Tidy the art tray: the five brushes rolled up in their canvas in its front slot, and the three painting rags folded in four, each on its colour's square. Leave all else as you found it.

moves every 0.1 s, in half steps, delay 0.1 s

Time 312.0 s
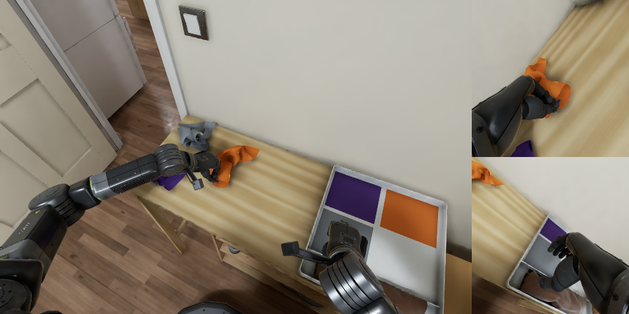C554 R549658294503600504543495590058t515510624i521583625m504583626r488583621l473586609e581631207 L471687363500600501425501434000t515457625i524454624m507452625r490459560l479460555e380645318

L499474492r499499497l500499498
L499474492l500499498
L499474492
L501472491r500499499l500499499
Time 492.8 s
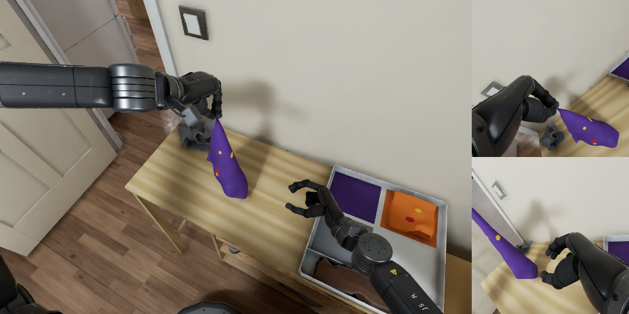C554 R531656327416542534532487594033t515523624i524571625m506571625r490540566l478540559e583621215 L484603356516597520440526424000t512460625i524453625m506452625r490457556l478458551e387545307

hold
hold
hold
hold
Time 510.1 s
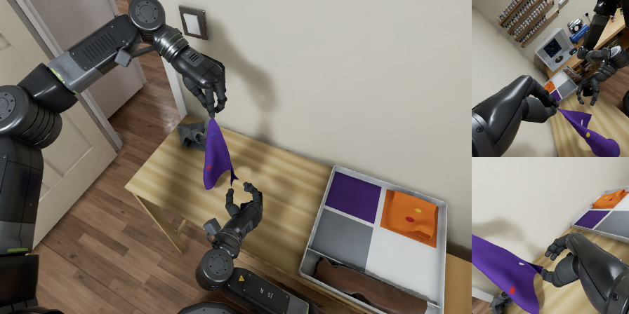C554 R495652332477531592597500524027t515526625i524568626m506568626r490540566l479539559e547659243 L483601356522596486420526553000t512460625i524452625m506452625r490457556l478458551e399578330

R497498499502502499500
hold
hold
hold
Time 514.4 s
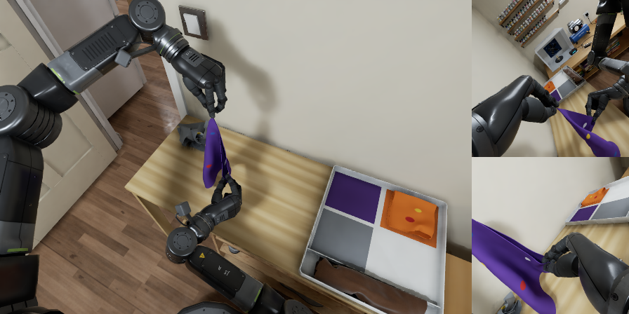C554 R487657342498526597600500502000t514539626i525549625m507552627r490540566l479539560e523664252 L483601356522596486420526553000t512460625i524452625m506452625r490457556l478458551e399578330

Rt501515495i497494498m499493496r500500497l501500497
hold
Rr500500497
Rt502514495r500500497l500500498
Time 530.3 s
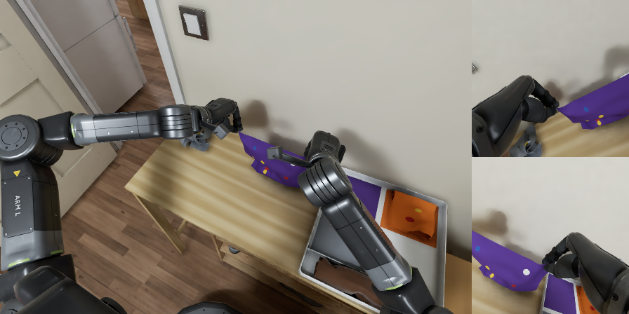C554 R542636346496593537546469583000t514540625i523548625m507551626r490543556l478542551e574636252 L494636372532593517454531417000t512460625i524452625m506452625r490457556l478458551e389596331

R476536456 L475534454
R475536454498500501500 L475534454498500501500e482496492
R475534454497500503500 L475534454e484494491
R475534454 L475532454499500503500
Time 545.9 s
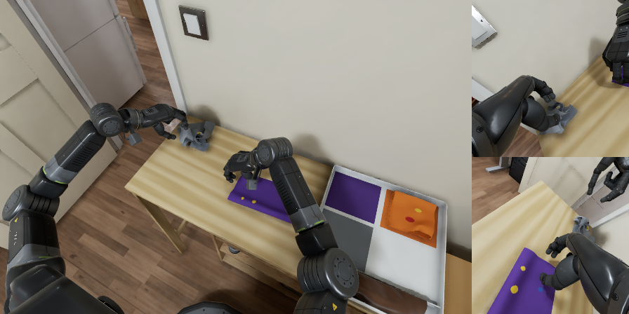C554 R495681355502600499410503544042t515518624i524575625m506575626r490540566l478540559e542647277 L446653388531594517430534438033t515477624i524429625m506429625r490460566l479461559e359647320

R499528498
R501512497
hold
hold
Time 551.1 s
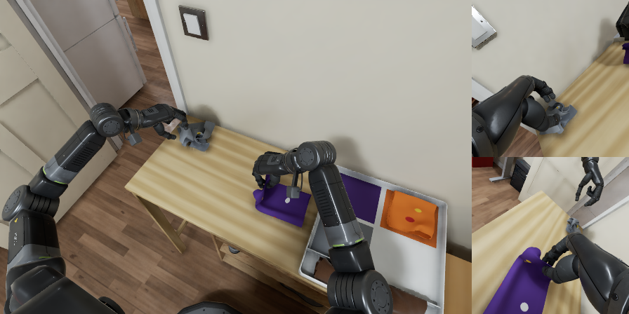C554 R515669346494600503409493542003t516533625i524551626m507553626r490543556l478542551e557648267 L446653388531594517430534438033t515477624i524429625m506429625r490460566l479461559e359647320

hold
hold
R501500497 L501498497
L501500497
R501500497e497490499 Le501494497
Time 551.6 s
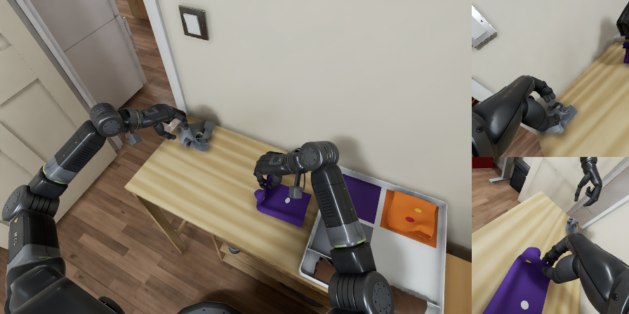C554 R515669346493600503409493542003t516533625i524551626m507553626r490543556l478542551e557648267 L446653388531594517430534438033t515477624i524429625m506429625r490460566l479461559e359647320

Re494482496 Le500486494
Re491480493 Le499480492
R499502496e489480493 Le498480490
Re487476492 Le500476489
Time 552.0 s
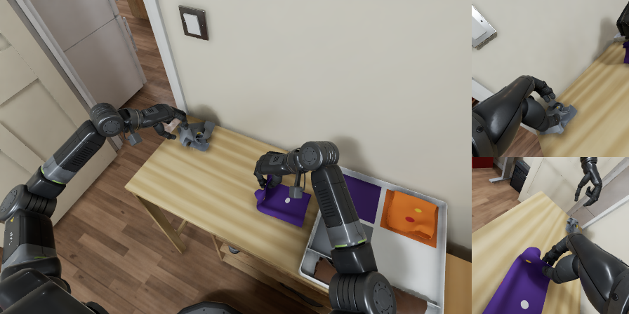C554 R515669346493600503409493542003t516533625i524551626m507553626r490543556l478542551e556645266 L446653388531594517430535438033t515477624i524429625m506429625r490460566l479461559e359645318

Re485472493 Le500472487
R501500497e485472493 Le500472487
Re485472493 Le500472489
Re485474495 Le501474491
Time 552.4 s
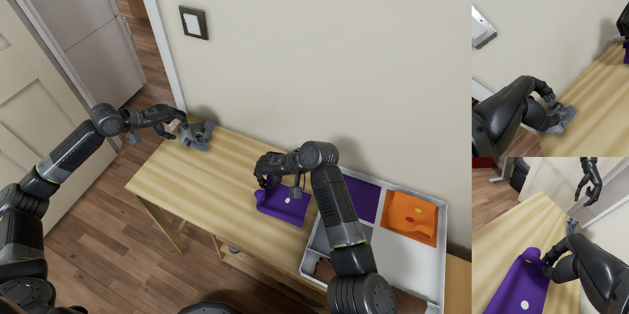C554 R515669346493600503409493542003t516533625i524551626m507553626r490543556l478542551e554640264 L446653388531594517430534438033t515477624i524429625m506429625r490460566l479461559e358639316

Re486476497 L501498497500500500500e501476491
R501496497e488478496 Le502480493
Re490480497 L501494497e502482493
R501496497 Le501486496
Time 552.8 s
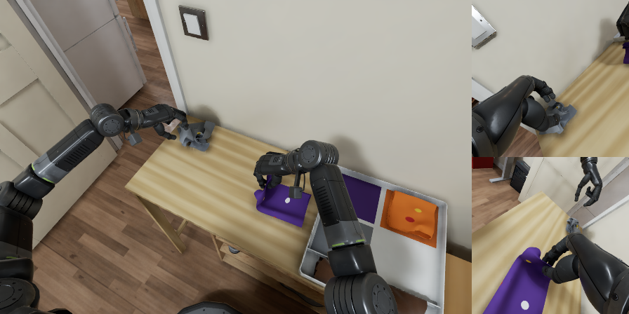C554 R515669346493600503409493542003t516533625i524551626m507553626r490543556l478542551e551634262 L446653388531594516430534438033t515477624i524429625m506429625r490460566l479461559e358633314

hold
hold
hold
hold
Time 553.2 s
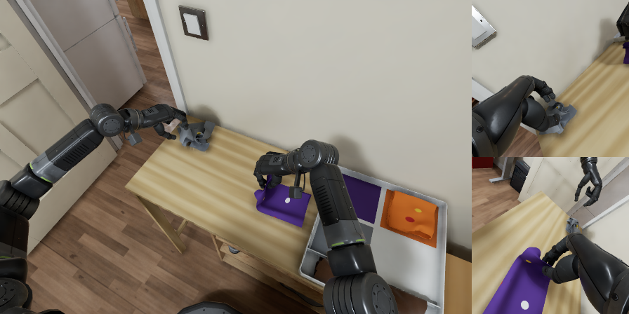C554 R515669346493600503409493542003t516533625i524551626m507553626r490543556l478542551e550633262 L446653388531594516430534438033t515477624i524429625m506429625r490460566l479461559e359632313

hold
hold
R512498491503500503500
R523498487505500509500
R534500483507500514500
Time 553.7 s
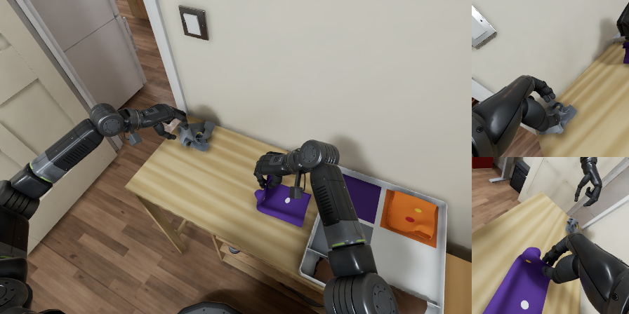C554 R516669346493600504410492542003t516533625i524551626m507553626r490543556l478542551e551633261 L446653388531594516430534438033t515477624i524429625m506429625r490460566l479461559e358632313

R538500482509498518500
R541506479509500520500
R539510479509500520500
R537518480510498522500
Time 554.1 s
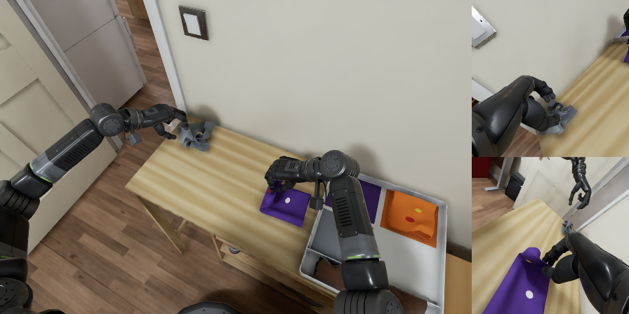C554 R523670343480598510411478541003t516534625i524551626m507553626r490543556l478542551e555637255 L447653388531594516430534438033t515477624i524429625m506429625r490460566l479461559e359632313

R536522481511498524500
R532522482510498522500
R528518483509498518500
R521514488507498514500
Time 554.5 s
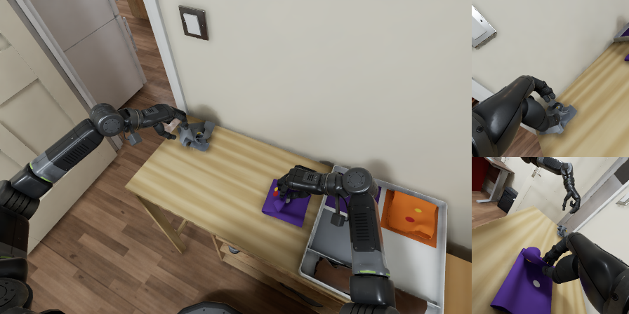C554 R530674340464592516416461537003t516534625i524551626m507553626r490543556l478542551e556643250 L446653388531594516430534438033t515477624i524429625m506429625r490460566l479461559e358632313

R516510492503500509500
R507506495502500506500
R501500497501500502500
hold
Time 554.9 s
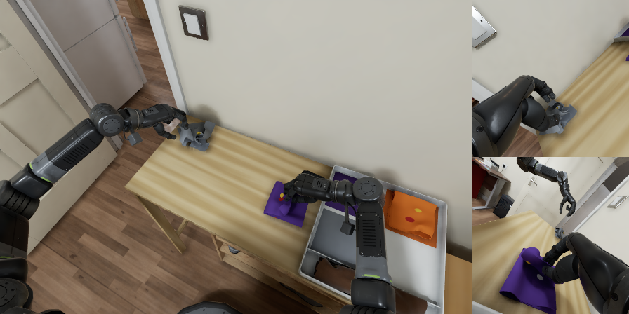C554 R533677338457588519419453535003t516534625i524551626m507553626r490543556l478542551e556644250 L446653388531594516430534438033t515477624i524429625m506429625r490460566l479461559e358632313

hold
hold
hold
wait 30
R508504493501500502500
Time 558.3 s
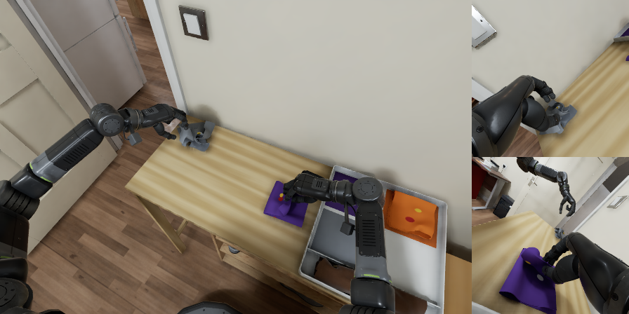C554 R533677338457588519419453535003t516534625i524551626m507553626r490543556l478542551e556644250 L446653388531594516430534438033t515477624i524429625m506429625r490460566l479461559e358632313

R516512490501500504500
R519516489502500506500
R516516490
R514516493501500502500
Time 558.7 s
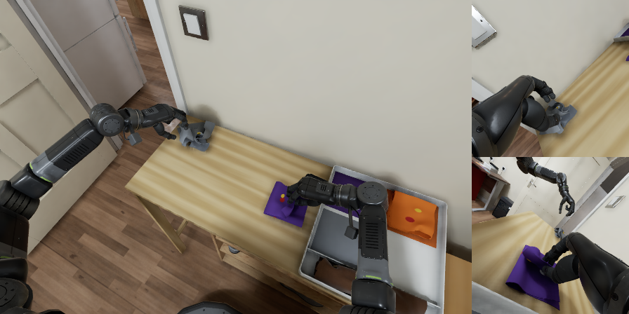C554 R536680337455587520420451535003t516534625i524551626m507553626r490543556l478542551e556645250 L446653388531594516430534438033t515477624i524429625m506429625r490460566l479461559e358632313

R512514493
R509508495
hold
hold
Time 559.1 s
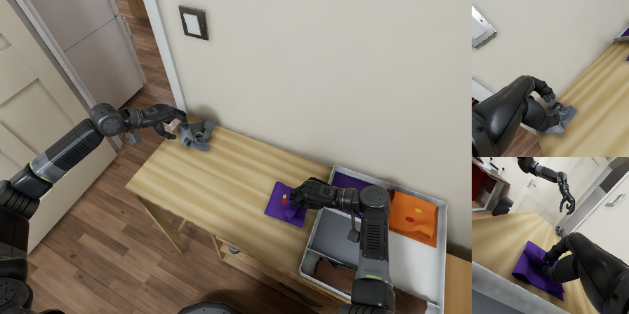C554 R538683336454587520421450535003t516534625i524551626m507553626r490543556l478542551e555645250 L446653388531594516430534438033t515477624i524429625m506429625r490460566l479461559e358632313

hold
Rt500513497i498495498m499495498r500500501
R503496497499500498500t500505498i499504500m499503499r500499502l501498502
R505496496t499496499i500513500m499511499r500498505l501499505
R504496494499500498500t499492500i500515500m500513499r500498509l501498505
R502496495499500496500t499490500i500513499m500512500
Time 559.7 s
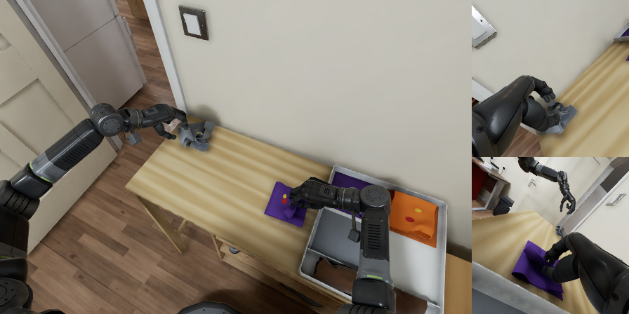C554 R539682336455587520420451535007t516535624i524556626m506557625r490542558l479541553e555644250 L446653388531594516430534438033t515477624i524429625m506429625r490460566l479461559e358632313

Rt500494500i500506499m500506500
Rt500498500i500501499r500500502l500500502
Ri500499500l500500502
hold
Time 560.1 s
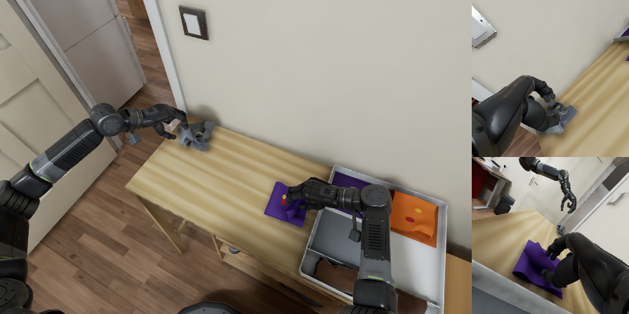C554 R539682336457588519419453536027t515526624i524568625m506568625r490541565l479540557e556644250 L446653388531594516430534438033t515477624i524429625m506429625r490460566l479461559e358632313

Rl500500502
hold
hold
Rl500499500
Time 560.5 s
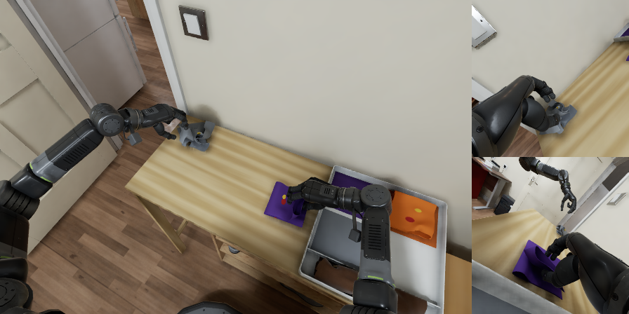C554 R539682336457588519419453536027t515526624i524567625m506568625r490541566l479540559e556644250 L446653388531594516430534438033t515477624i524429625m506429625r490460566l479461559e358632313

hold
hold
R512492491499500498500t500498500i500503500m500502500
R521484488499500496500t500494500i500507500m500506500
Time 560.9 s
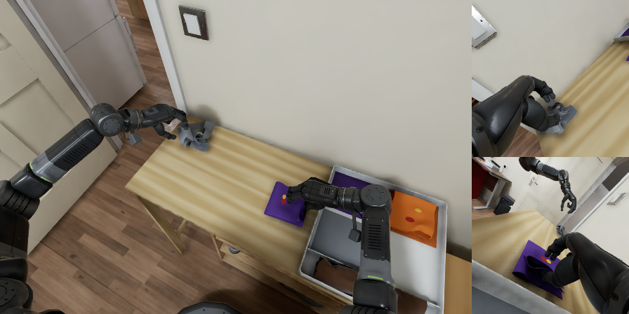C554 R539682336457588519419453536027t515526624i524567625m506568625r490541566l478539559e556644250 L446653388531594516430534438033t515477624i524429625m506429625r490460566l479461559e358632313

R525468487497500492500e522480490
R519456489495500487500e524474489
R501452496493500481500e519476495
R482456502490500478500
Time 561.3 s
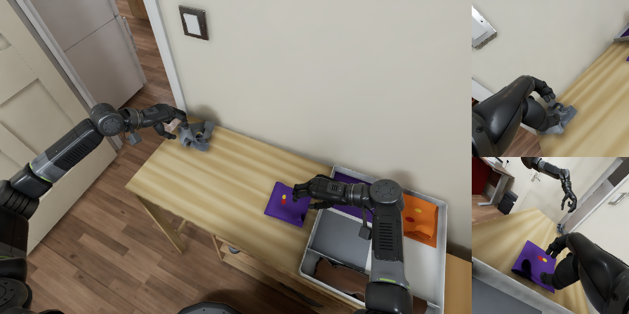C554 R544675334464592516416460537038t515520624i524574625m506574625r490541566l478539559e560641248 L447653388531594517430534438033t515477624i524429625m506429625r490460566l479461559e358631313

R467460510489500476500
R459466515489500476500
R457470516490500478500
R462472512491500482500
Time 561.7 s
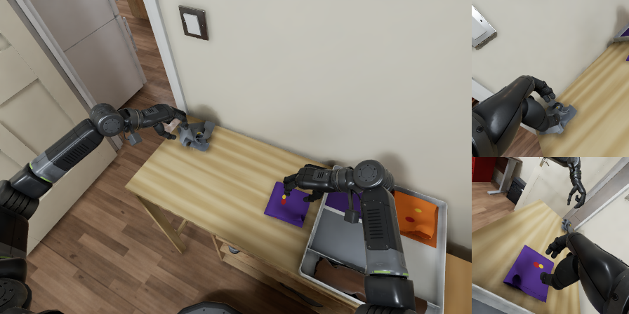C554 R537668336480598509411479539039t515520624i524574625m506574625r490541566l478539559e561636249 L446653388531594516430534438033t515477624i524429625m506429625r490460566l479461559e358631313

R469478509495500485500
R481484507496500489500
R491490503
hold
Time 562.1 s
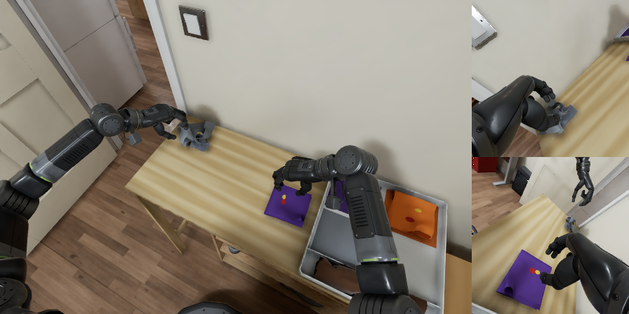C554 R531664338491599504409490540039t515520624i524574625m506574625r490541566l478539559e559632254 L446653388531594516430534438033t515477624i524429625m506429625r490460566l479461559e358631313

hold
R494506500499500496500
R484516504497500492500
R478526510496500489500
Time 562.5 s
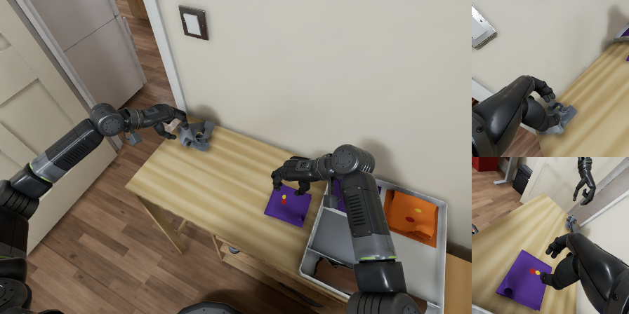C554 R530665339493600503409492540039t515520624i524574625m506574625r490541566l478539559e559632255 L447653388531594516430534438033t515477624i524429625m506429625r490460566l479461559e359631313

R474534511493500488500
R474538511493500486500
R476540511495500487500
R483542506497500491500
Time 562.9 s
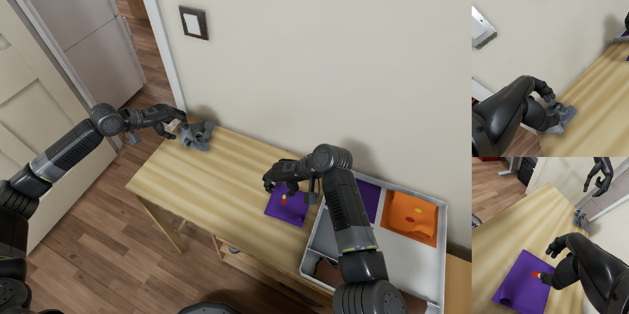C554 R525673342502600499408503540039t515520624i524574625m506574625r490541566l478539559e554632259 L446653388531594516430534438033t515477624i524429625m506429625r490460566l479461559e358631313

R490544502498500494500
R494540502
R496536501
R497528499
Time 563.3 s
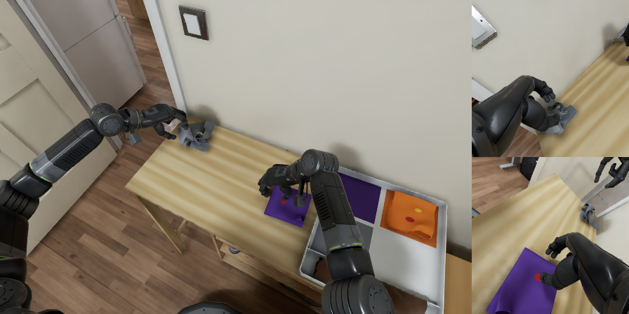C554 R523683343506600497409506540039t515520624i524574625m506574625r490541566l478539559e550635261 L446653388531594516430534438033t515477624i524429625m506429625r490460566l479461559e359631313

R499518498
hold
R501502497
hold
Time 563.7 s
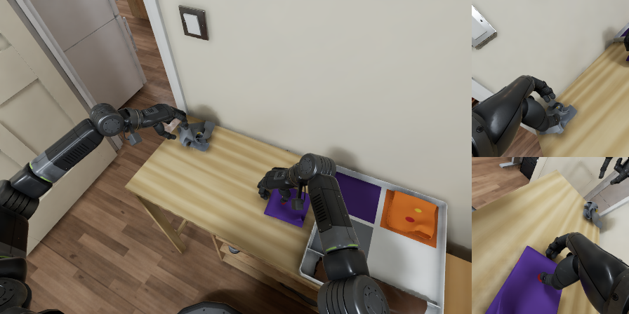C554 R523686343506600497409506540039t515520624i524574625m506574625r490541566l478539559e548636261 L446653388531594516430534438033t515477624i524429625m506429625r490460566l479461559e359631313

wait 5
R501500497
hold
hold
hold
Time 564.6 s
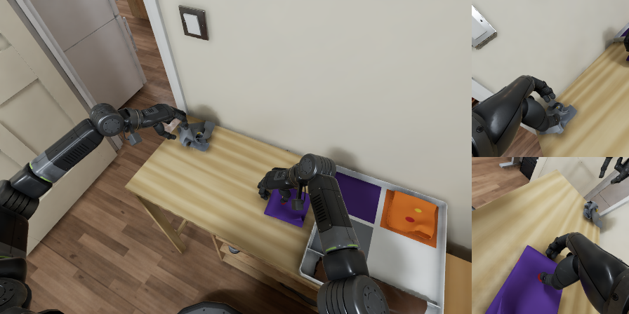C554 R523687343506600497409506540039t515520624i524574625m506574625r490541566l478539559e548637261 L446653388531594516430534438033t515477624i524429625m506429625r490460566l479461559e359631313

R502498495t500506500i500495500m500496500
R504498494
R507498495i500495500m500496500
R507498495t500505500i500495500m500496500
R507498495i500495500m500496500
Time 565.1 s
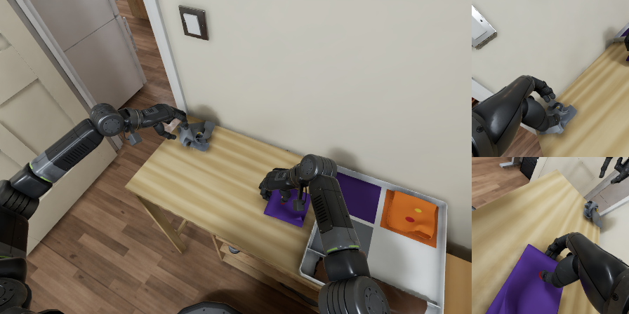C554 R524687343506600497409506540030t515525624i524569625m506570625r490541566l478539559e549637261 L446653388531594516430534438033t515477624i524429625m506429625r490460566l479461559e359631313

R505500496t500504500i500495500m500496500
R504500494t500504500i500495500m500496500
R504500494t500505500i500494500m500495500
R507502495t500505500i500494500m500495500
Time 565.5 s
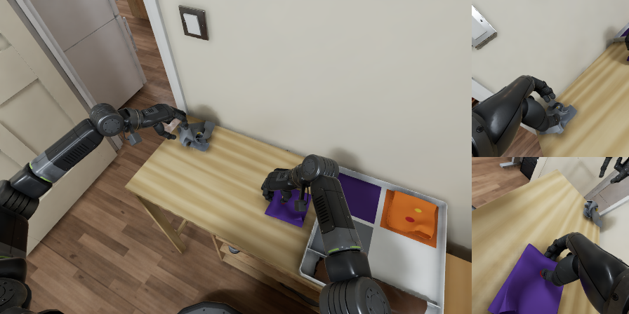C554 R525687342506600497409506540022t515528625i524565626m506566625r490541566l478539559e549637260 L446653388531594516430534438033t515477624i524429625m506429625r490460566l479461559e359631313

R507502495t500506500i499493500m500495500
R507500495t500507499i499492499m500494499
R507500495t500507500i499491499m500494500
R507500495t501507500i500491499m500494500
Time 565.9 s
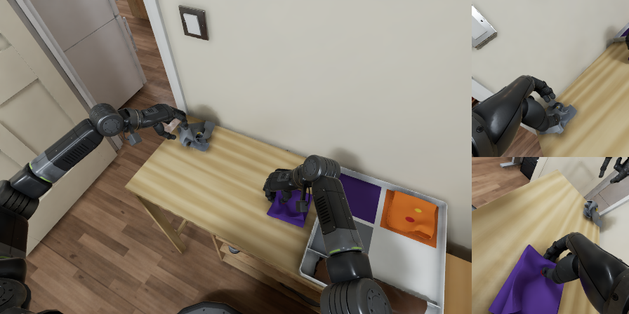C554 R525687342506600497409506540013t515532625i524560627m506561626r490541566l478539559e549637260 L446653388531594516430534438033t515477624i524429625m506429625r490460566l479461559e359631313

R507500495t500507499i500492499m500494499
R506502494t500509499i499491498m500493499
R504500494t500510499m500493499
R503500497t501506500i499496499
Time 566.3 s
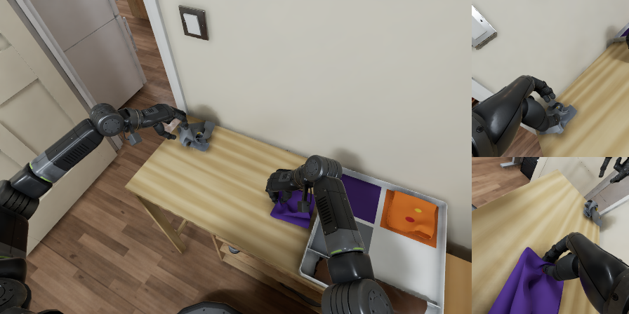C554 R526687342506600497409506540002t514537625i525552626m507556626r490541566l478539559e550637259 L446653388531594516430534438033t515477624i524429625m506429625r490460566l479461559e359631313

Rt501503498i499498499m499493499
Rt501508498i499496499m499495498
R501500497t502513496i498494498m499494497r500500498l501501499
Rt502519494i498494497m499494496r500500497l501500497
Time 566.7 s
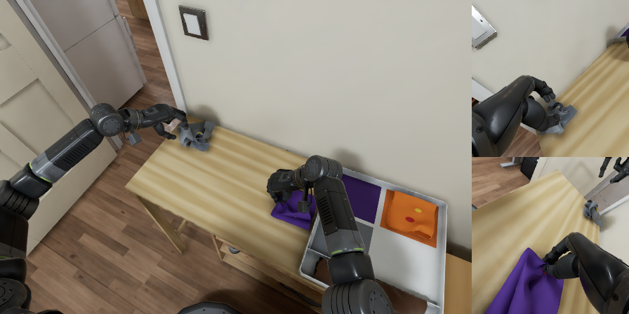C554 R526687341506600497409506540000t514536626i524549625m506552626r490541566l478539559e550637259 L446653388531594516430534438033t515477624i524429625m506429625r490460566l479461559e359631313

Ri498493497m499493496
Rr500500497l501500497
Rr500500497
Rl501501498
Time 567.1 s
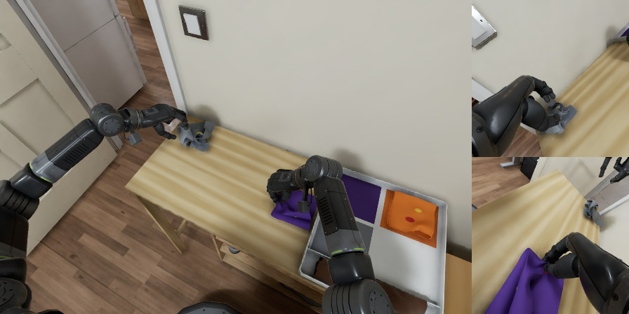C554 R526687341506600497409506540000t514539626i525550625m506553626r490540563l479539556e550637259 L446653388531594516430534438033t515477624i524429625m506429625r490460566l479461559e359631313

R503500497t502514495i498495498m500494497l500500499
R509500495t502503498i499504501m500503499r500500502l500500501
R512498491t501491499i500514500m500512499r500500504l499500503
R512498491t501486499i499514500m500515499r500500504l500500503
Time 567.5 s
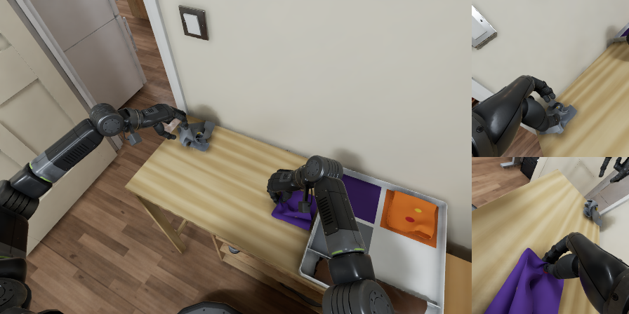C554 R527687341506600497409506540000t514539625i525551626m506554626r490540561l479539555e550637259 L446653388531594516430534438033t515477624i524429625m506429625r490460566l479461559e359631313

R509498495500500500500t501484500i499516499m500513500l500500503
R509498495t501487499m500506500r500500502
Rt501491499i500505500l500500502
Rt500498500
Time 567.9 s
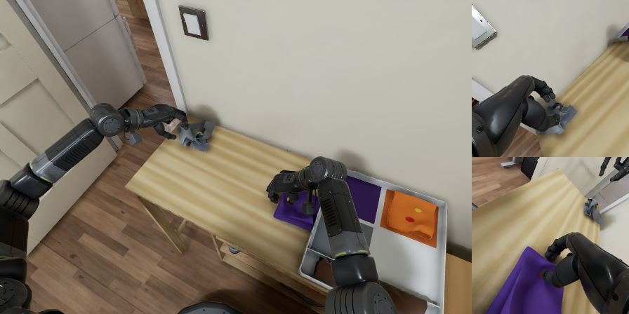C554 R529687340506600497409507540029t515524624i523568625m506569625r490540565l479539558e551637258 L447653388531594516430534438033t515477624i524429625m506429625r490460566l479461559e359631313

Rt500503501
Ri500499500
hold
hold
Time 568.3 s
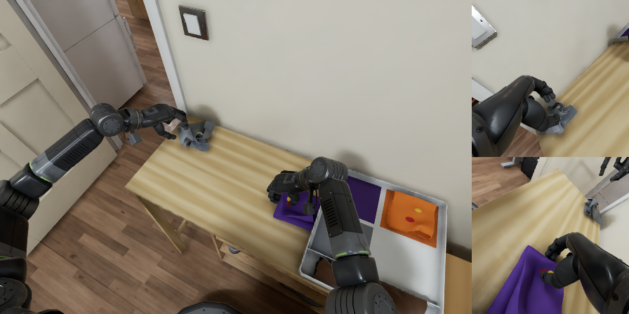C554 R529687340506600497409507540031t516523624i524569625m506569625r490540566l479539560e552637258 L446653388531594516430534438033t515477624i524429625m506429625r490460566l479461559e358631313

hold
Rt499501500
R501498497501500502500
R503500497503500508500
R502502495505500509500
R502504495
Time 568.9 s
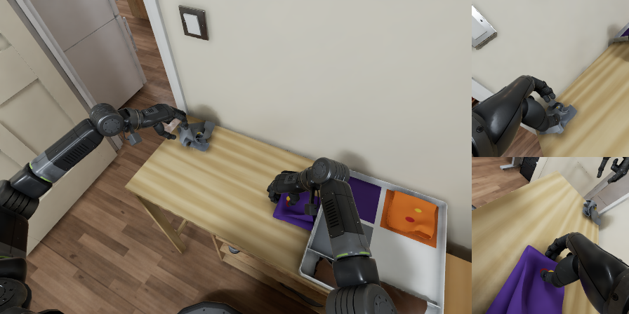C554 R530687340503600498408503540029t515524625i524569625m506569625r490540566l479539560e552637258 L446653388531594516430534438033t515477624i524429625m506429625r490460566l479461559e358631313

R501504497
hold
hold
hold
